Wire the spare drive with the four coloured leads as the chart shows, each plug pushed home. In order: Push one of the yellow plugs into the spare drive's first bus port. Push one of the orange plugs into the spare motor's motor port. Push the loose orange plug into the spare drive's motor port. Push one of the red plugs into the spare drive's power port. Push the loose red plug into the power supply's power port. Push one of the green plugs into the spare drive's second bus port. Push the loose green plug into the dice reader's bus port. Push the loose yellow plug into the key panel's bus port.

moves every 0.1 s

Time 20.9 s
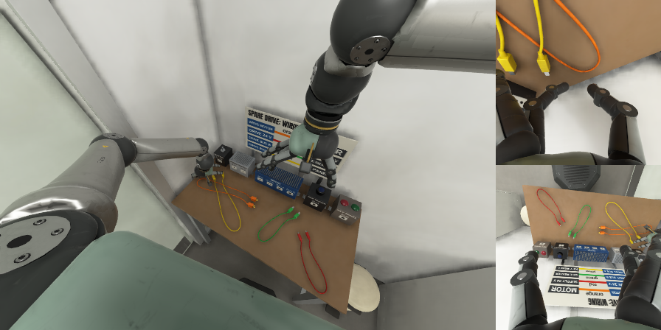C549 R534581314500600500407500535126t500424645i523603629m500574647r477603629e598503276 L436685393468589533413486453028t500524645i523397629m500478647r477397629e411577330

L470503490499491504500
L481507493500495502500
L494510497
L501510498
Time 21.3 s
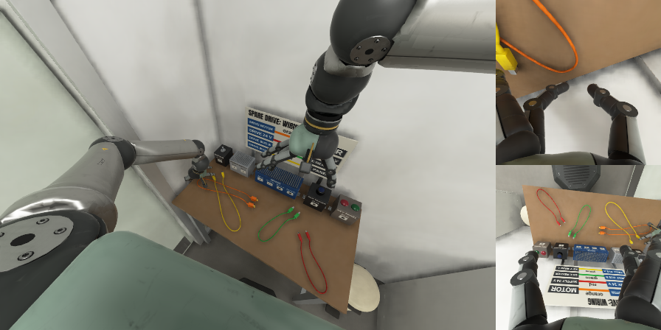C548 R534580314500600500406500535126t500424645i523603629m500574647r477603629e598503276 L428688390462588529418482445028t500524645i523397629m500478647r477397629e411579329

L501506498
L501503499
L501502499
Li500501501
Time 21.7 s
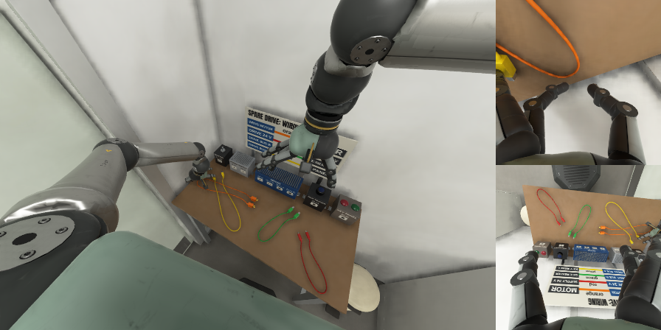C548 R534581314500600500407500535126t500424645i523603629m500574647r477603629e598503276 L427691390462588529418482446028t500524645i523396628m500478647r477397629e411580329

hold
Li500502502
hold
L501499499i500503502
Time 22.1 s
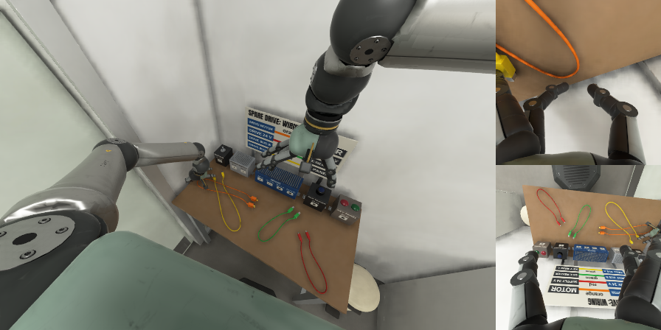C548 R534581314500600500406500535126t500424645i523603629m500574647r477603629e598503277 L428691390462588529418483445028t500524645i523396628m500478647r477397629e411580329

L504499500i500503503
L507500502
L509501502
L509501502i500502502
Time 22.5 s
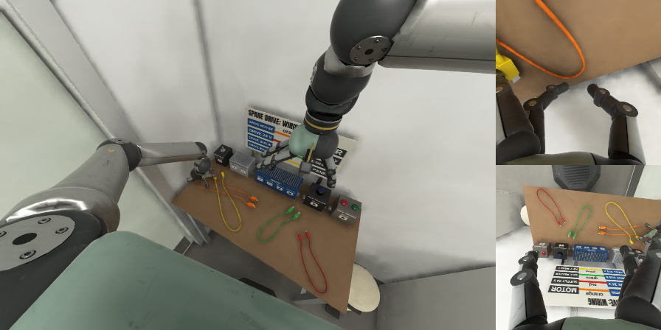C548 R534581314500600500406500535126t500424645i523603629m500574647r477603629e598503277 L430691391462588529418483445028t500524645i523396628m500478647r477397629e413581329

Li500501501
L502500499
hold
hold
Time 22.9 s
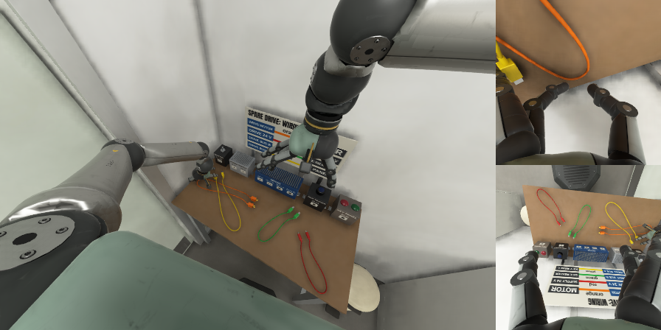C549 R534581314500600500407500535126t500424645i523603629m500574647r477603629e598503276 L431692392462588529418483446028t500524645i523397628m500478647r477397629e415581330

hold
hold
L502500500
L505501501i500501500
